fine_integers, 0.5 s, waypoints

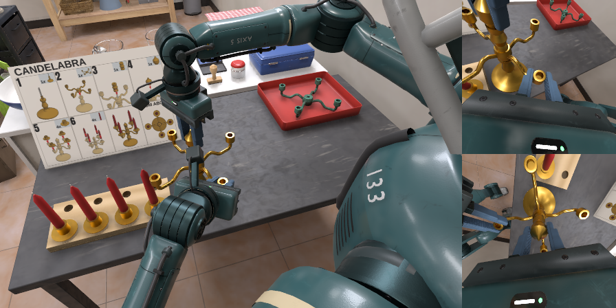R 490 32 219, 0 0 -100, 100 0 0, 32. L 385 42 162, 38 -72 -57, -88 -47 0, 23. Base. Camera 91 284 635, 52 -48 -71, -70 -72 -3
49032,3200,21851,-22191,-22229,88,3154,38518,4197,16179,20824,-12499,10831,2342,0,0,0

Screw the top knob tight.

49031,3199,21855,-22282,-22137,88,4854,38523,4206,16174,20828,-12489,10826,99,-2,0,0
